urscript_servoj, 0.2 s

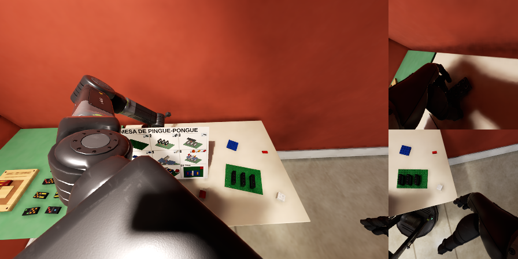R joints 66 80 -66 111 -81 82 -144, 332 -329 297, -57 29 -77, 82 8 -57, 96, tips 15 -12 123, 21 106 124, 4 106 125, -13 107 122, -28 104 102. L joints 61 72 -117 86 48 -65 136, 252 596 12, -14 0 -99, 11 -99 -1, 26, tips 16 -18 106, 16 -75 108, 7 -43 74, -10 -40 66, -21 -39 60. Torso joints 398. Base. Head 40 52. Camera 48 49 722, 47 39 -79, 64 -77 0
servoj([1.1493, 1.3889, -1.1498, 1.9288, -1.4096, 1.4290, -2.5157]) # right
rq_move(0) # right
set_thumb([0.015, -0.012, 0.123]) # right
set_index([0.021, 0.106, 0.124]) # right
set_middle([0.004, 0.106, 0.125]) # right
set_ring([-0.013, 0.107, 0.122]) # right
set_little([-0.028, 0.104, 0.102]) # right
servoj([1.0688, 1.2641, -2.0436, 1.4948, 0.8387, -1.1309, 2.3732]) # left
rq_move(186) # left
set_thumb([0.016, -0.018, 0.106]) # left
set_index([0.016, -0.075, 0.108]) # left
set_middle([0.007, -0.043, 0.074]) # left
set_ring([-0.010, -0.040, 0.066]) # left
set_little([-0.021, -0.039, 0.060]) # left
set_torso([0.398])
set_base([0.000, 0.000, 0.0000])
set_head([0.6969, 0.9082])

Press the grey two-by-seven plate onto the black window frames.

servoj([1.0546, 1.2500, -2.0438, 1.4756, 0.8392, -1.1173, 2.3802]) # left
set_index([0.016, -0.074, 0.108]) # left
